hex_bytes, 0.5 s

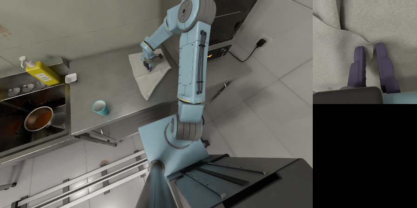R -49 593 587, -2 100 3, -68 -4 73, 14. Camera 608, 0 90 45, 100 0 0

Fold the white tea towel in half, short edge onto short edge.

7FF8008007F7809800FFF
